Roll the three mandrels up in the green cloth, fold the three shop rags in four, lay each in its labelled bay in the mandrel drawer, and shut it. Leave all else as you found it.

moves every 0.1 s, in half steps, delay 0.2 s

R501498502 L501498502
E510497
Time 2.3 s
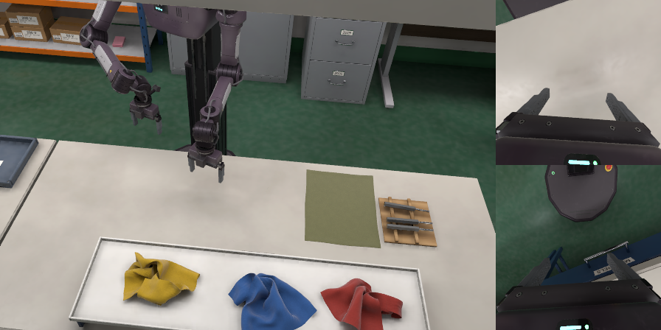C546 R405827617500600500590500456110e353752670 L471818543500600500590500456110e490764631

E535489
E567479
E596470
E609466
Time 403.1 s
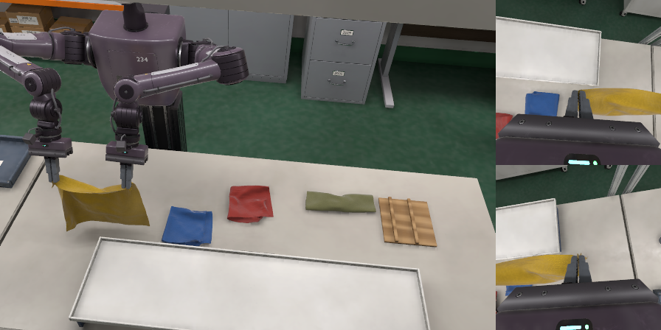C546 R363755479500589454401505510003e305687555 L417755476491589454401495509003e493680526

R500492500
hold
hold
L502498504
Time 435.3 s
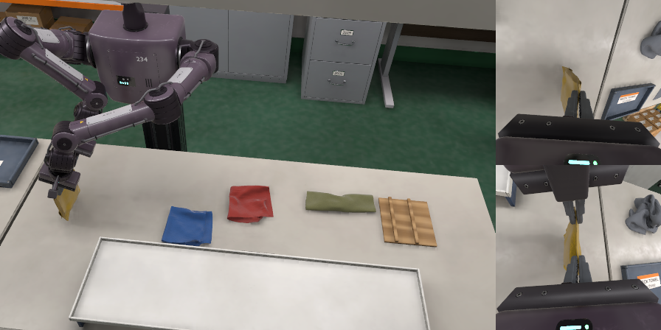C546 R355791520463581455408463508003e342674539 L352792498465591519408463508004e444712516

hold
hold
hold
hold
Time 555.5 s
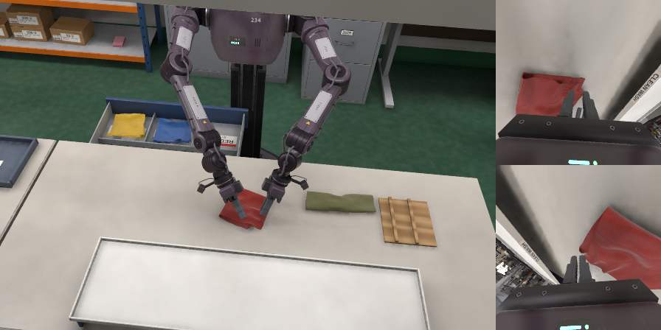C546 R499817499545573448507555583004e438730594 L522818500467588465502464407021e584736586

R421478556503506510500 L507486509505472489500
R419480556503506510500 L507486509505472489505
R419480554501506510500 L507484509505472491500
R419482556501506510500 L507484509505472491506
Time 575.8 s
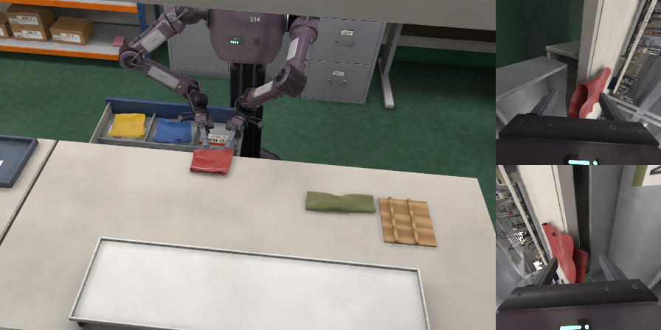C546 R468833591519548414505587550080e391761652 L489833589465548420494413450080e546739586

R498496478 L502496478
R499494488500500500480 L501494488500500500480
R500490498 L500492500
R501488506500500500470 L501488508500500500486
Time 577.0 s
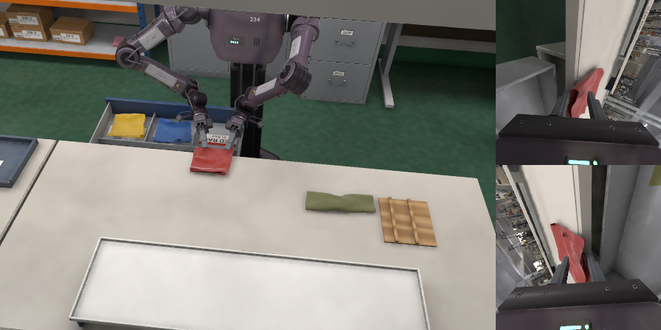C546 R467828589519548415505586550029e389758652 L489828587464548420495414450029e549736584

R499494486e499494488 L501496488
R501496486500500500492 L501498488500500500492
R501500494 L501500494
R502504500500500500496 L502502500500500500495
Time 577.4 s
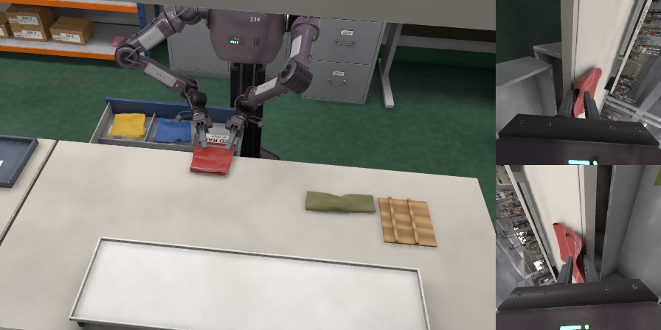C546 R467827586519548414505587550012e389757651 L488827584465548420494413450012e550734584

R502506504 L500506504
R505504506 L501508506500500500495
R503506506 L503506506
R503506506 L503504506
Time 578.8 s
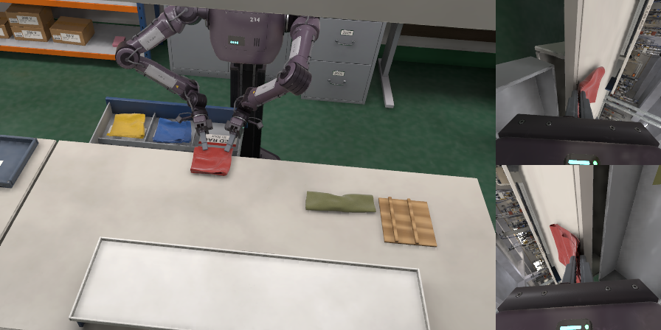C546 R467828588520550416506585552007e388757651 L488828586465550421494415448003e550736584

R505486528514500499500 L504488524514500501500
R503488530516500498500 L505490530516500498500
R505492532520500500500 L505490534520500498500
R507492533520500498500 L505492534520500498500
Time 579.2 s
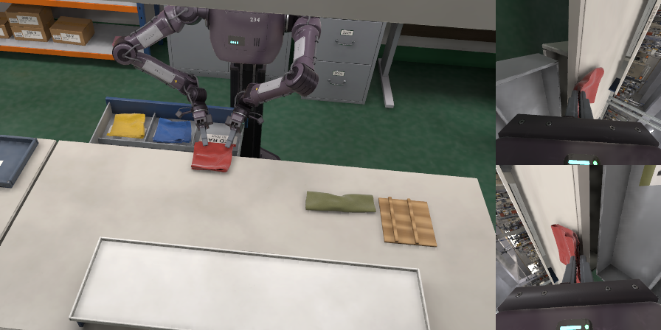C546 R467825593520558421506580560007e386753654 L489825591465558427494420440003e559737583

R505492534520500498500 L505494532520500498500
R503492534522500498500 L503494534522500498500
R505492534520500498500 L503492534520500500500
R505494530516500498500 L503494528516500500500e543542528
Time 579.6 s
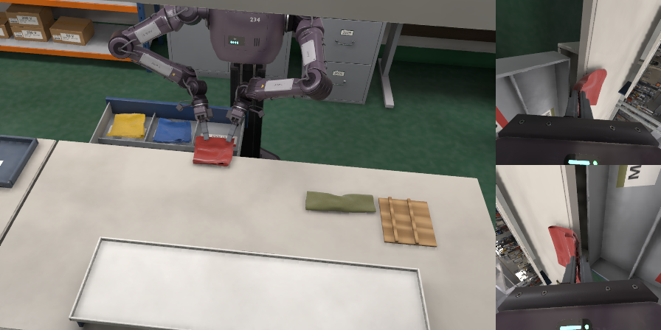C546 R468824599521568430507570571007e382747657 L490824598467569435492430429003e574747587

R502496522512500499500 L502494520512500499500e531536525
R501498512508500499495 Le520522518
hold
hold
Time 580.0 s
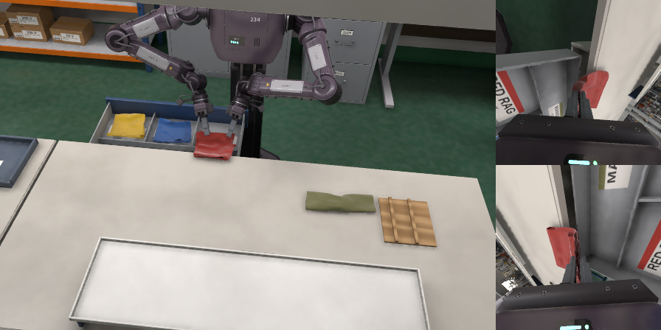C546 R468823605521575438508562578007e381743658 L490823603467576444492438422003e581754593

hold
hold
hold
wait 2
R504500502
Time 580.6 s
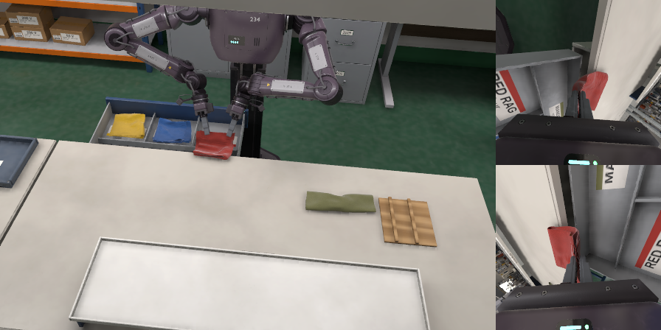C546 R468823605522576438508561578005e381743658 L490823603467576444492438422003e581754593

hold
hold
R502498504
hold
L502500504
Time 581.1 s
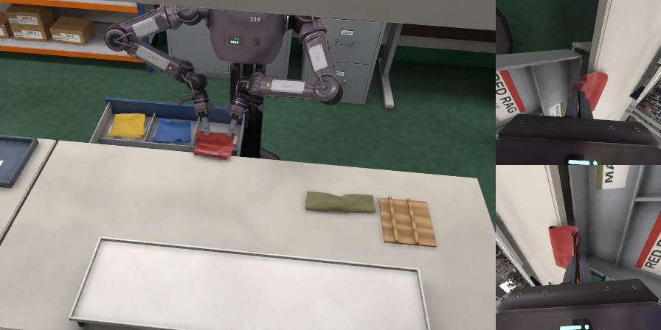C546 R469823605522576438508561578005e381743658 L490823603467576444492438422003e581754593

R503502510504500500500 L503502510504500500500
R504506518508500499500 L504506518510500499500
R507510525514498499500 L505510526514500501500
R507512531520498498500 L505512530518500500500
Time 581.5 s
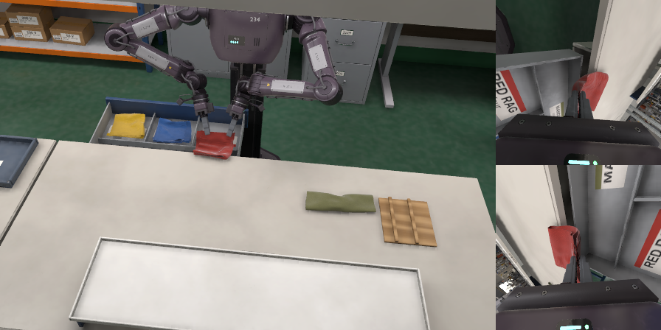C546 R469823606522577440509560580005e380743658 L490823604468577445492440420003e584757595

R505514534520500498500 L503514532520500498500
R505514534520500498500 L505514534520500498500
R505516534520500498500 L505514534518500498500
R506518536520500498500 L505516534518500498500
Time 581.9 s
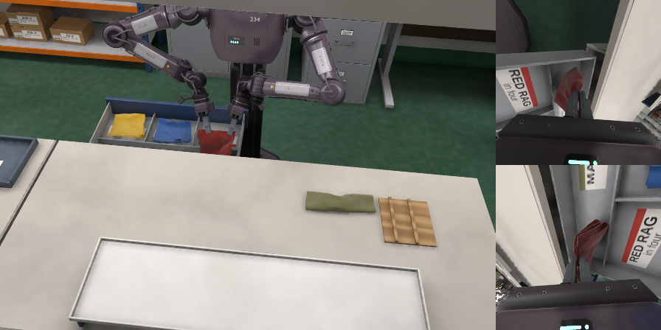C546 R470826612523584451509549587005e379740659 L491826610468585457491452413003e590769607

R505518534518500500500 L505516532516500498500
R505518534516500500500 L505518532516500498500
R503520532516500498500 L503520532516500498500
R503520534516500498500e503502486 L503520532516500498500
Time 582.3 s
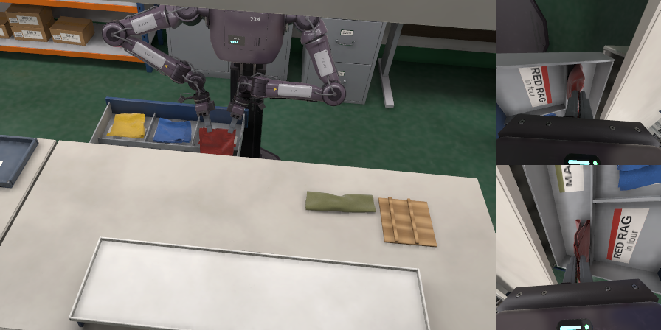C546 R470830619524590463510536593005e380740658 L492830617470590468490464407003e592777620

R503520534516500498500 L505520532514500499500
R503522534516500498500 L505520532514500499500
R503522534518498498500 L505520532516500498500
R505520534516498498500 L505520534516500498500
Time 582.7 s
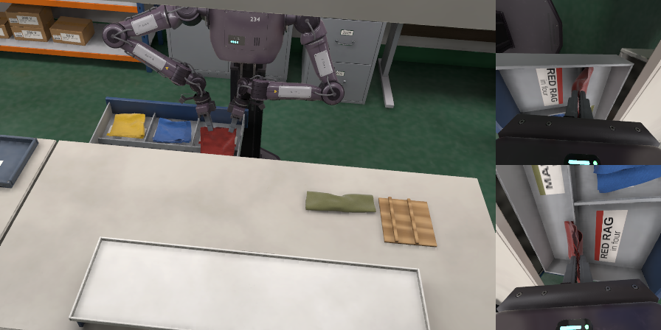C546 R471836627525593475510523597005e380741656 L492835625471594481490477403003e592781628

R505522530512500499500 L505520532512500499500
R505522528508500499500 L503522528508500499500
R503520528508500499500 L503522526508500499500
R503518528508500499500 L504520524506500501500
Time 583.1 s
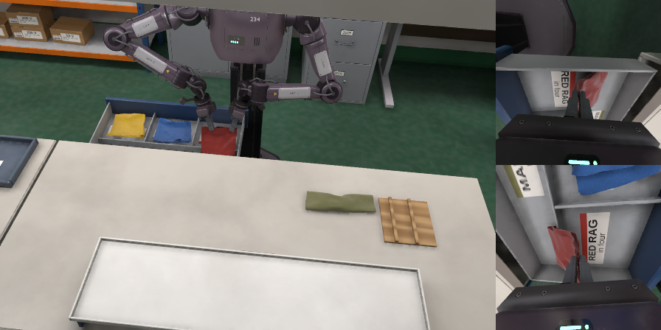C546 R472840632527595483510514598005e381743654 L493839631472595489490486402003e592783632

R505518526506500499500 L505520526506500501500
R505518526506500499500 L504520524506500499500
R503518526506500499500 L502520524508500499500
R503518526506500499500 L503518526508500499500
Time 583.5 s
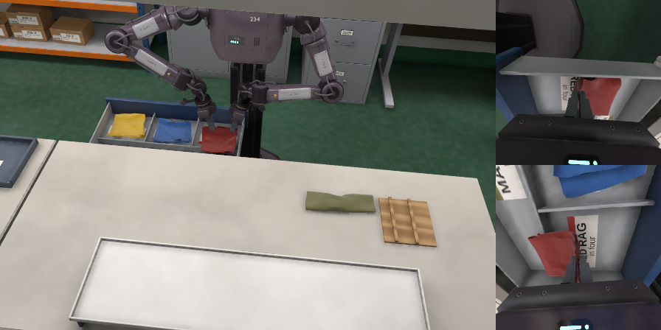C546 R472845639527596489510509599005e382745654 L493845636472596494490491401003e593783632

R503520526508500499500 L505518526506500499500
R504520524508500499500 L505518526506500499500
R504518524506500499500 L505518526506500499500
R503518526506500501500 L505518526506500499500e500500496
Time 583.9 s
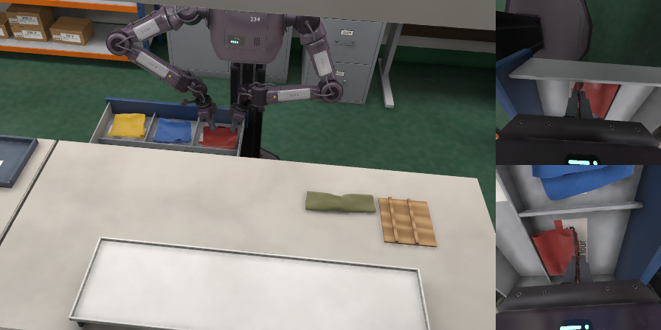C546 R472849643528596494510504599005e383748654 L494849641473596499490496401003e593783633

R503518526508500499500 L503518526506500501500
R504518524508500499500 L502518524506500501500
R504516520 L504516520506500499500
R504510516504500500500 L503512514504500500500
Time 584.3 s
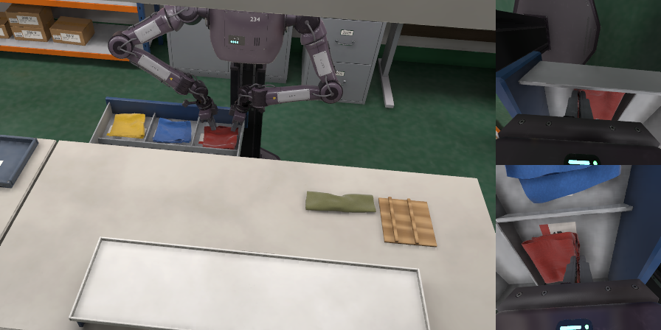C546 R473853648528596499510499599005e384750654 L494853647473596503490501401003e593783632

R501504510 L503506508502500500500
hold
hold
hold
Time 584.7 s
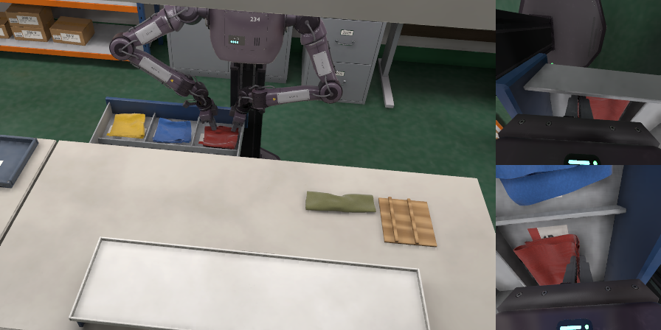C546 R473855651528596501510496599005e385751654 L495855649473596506490503401003e593783633

R500502504 L501500506
R501502508e501500494 L501500510
R499504514 L499502514
R500504516 L500502516
R498504516 L500502516
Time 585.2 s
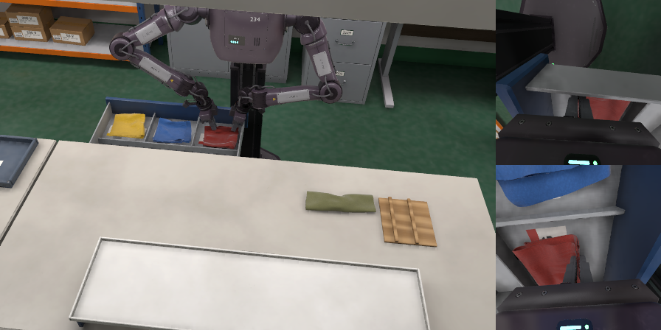C546 R473855652528596501510496599005e385751654 L494855650473596506490503401003e593784633

R498504516 L500504516
R497504514 L497504514
R497504512500500500515 L499502510500500500514
R499502508500500500504 L501500506500500500506
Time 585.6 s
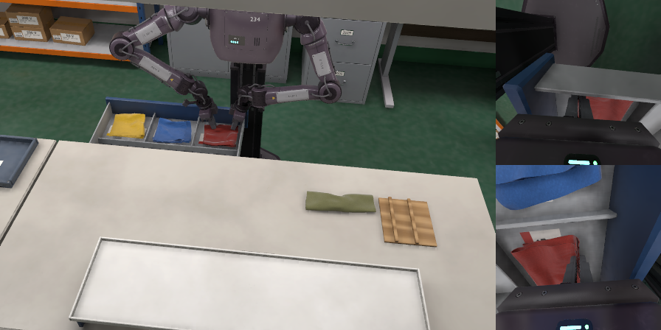C546 R473856655528596501510496599005e384751655 L494856653473596506490503401003e592784633

R500502504
R500502502500500502500
hold
hold
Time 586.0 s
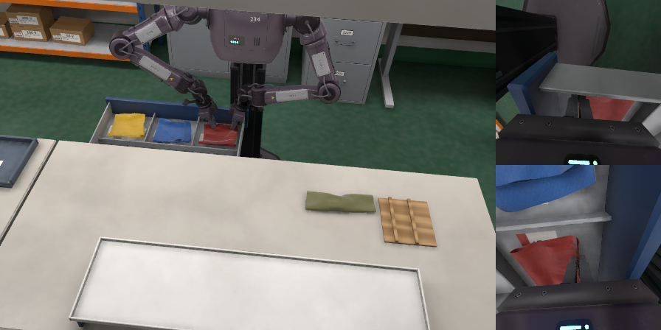C546 R472857656528596501510496599021e384751656 L494856654474596506490503401014e592784633

hold
R502498500500500500497
hold
R502500502500500500503
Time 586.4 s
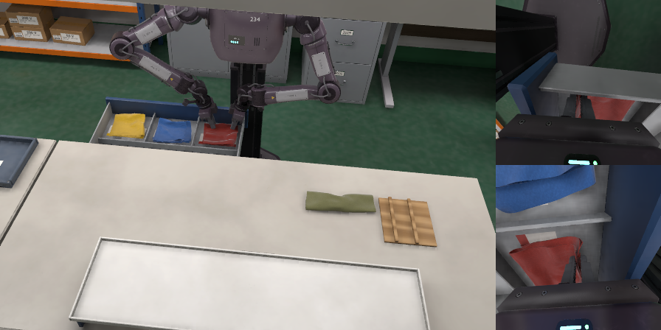C546 R472857656528596501510496599006e384751655 L494856654474596506490503401008e592784633

R502500502500500500507 L502500502500500500505
R502500504
R503500506500500500507 L500500504500500500510
R503500508 L501500506
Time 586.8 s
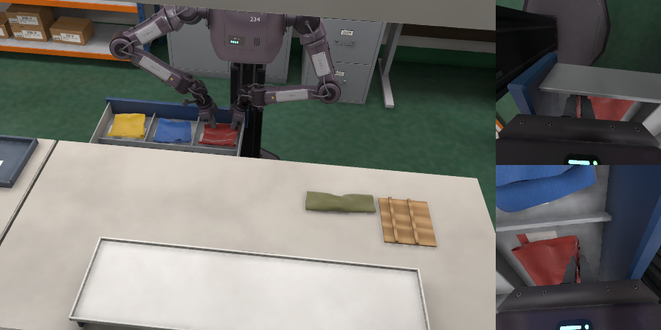C546 R472857656528596501510496599013e384751655 L494856654474596506490503401008e592784633

R503498506500500500505 L503498508500500500505
R503498506 L503498506
R503498506498500500504 L503500506500500502504
R501498506 L501502506
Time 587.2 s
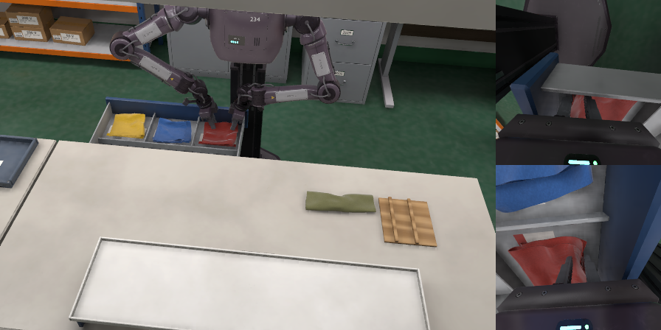C546 R473857657528596501510496599022e384751656 L494856655474596506490504401022e592784633

R501498506 L501500506500500500500
R501500506 L503500506
R503500506 L503500506
hold
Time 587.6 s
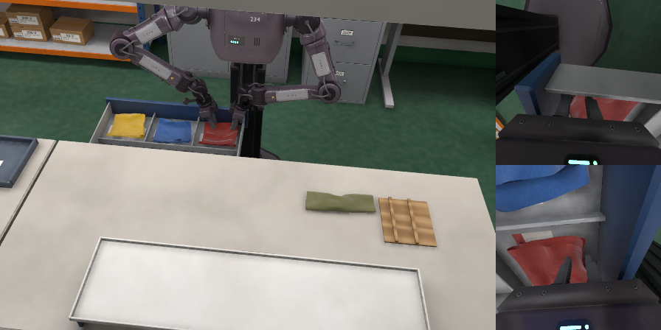C546 R473856658528596500510497599026e384751656 L494856656473596506490504401026e592784633

hold
hold
R500490502 L500490502
R498482502502500500500 L500482502
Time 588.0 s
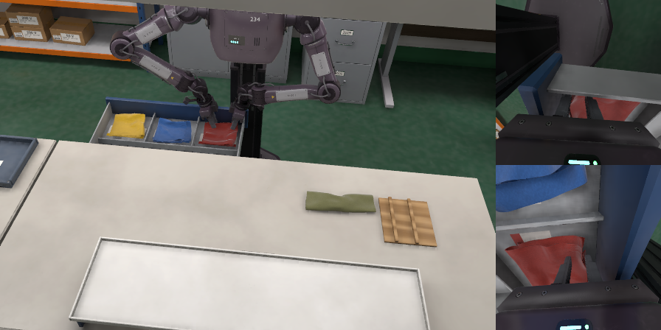C546 R473856659528596500510497599026e384751656 L494856657473596506490504401026e592784633

R500472500 L502472500
R502466500 L500466500502500500500
R502466498502500502500 L500466496
R501466492502500500504 L499466492502500500504
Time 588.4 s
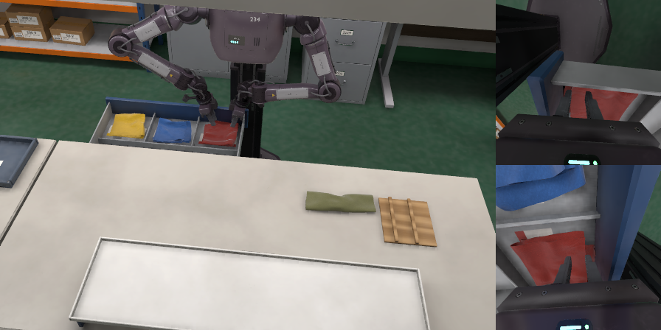C546 R472850659528596501510496599026e382748658 L494850656473596507490505401026e592785637

R497466474500500500500 L499466474500500500500
R498468458498500500500 L500466456498500500500e480514524
R496470444496500500500 L500468444496500500500e474514519
R496470436496500500500 L502470438e467514515
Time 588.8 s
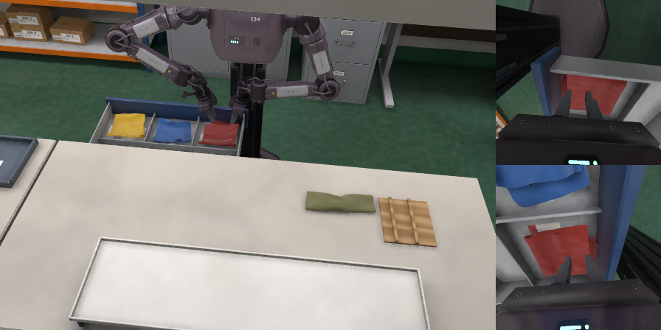C546 R472843653528596501510496599026e381744657 L493843651473596507490504401030e590787643

R498472438496500500500 L500474442496500500500e465510489
R500474444 L498476444494500501500e474492424
R496470444494500503500 L498470440494500499500e485464367
R492464439490500503505 L502464436492500499505e490442358
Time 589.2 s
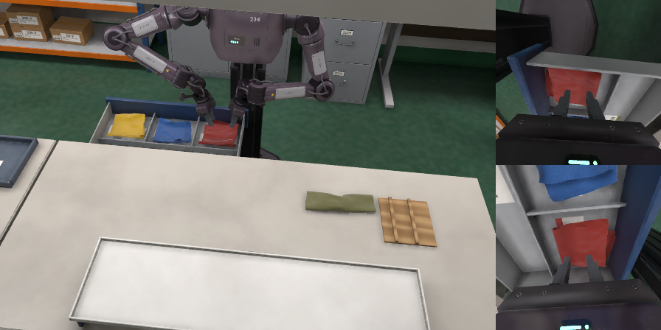C546 R471837639528596499510499599030e381742653 L493837637472596504490501401030e585788637

R490460437488500501500 L506458435488500501500e494434378
R488454437484500502504 L508452437484500502509e498434400
R486448437482500502500 L510448437482500502500e498430416
R486446439482500502500 L510448437482500502500e501430428
